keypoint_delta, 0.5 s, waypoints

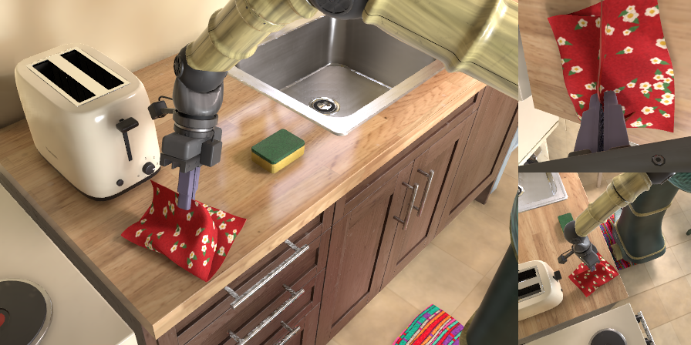R -116 608 617, -14 94 -32, 41 35 84, 2. Camera 1585, 0 66 75, 100 -1 0

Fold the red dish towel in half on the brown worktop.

R514528529490487479486488470
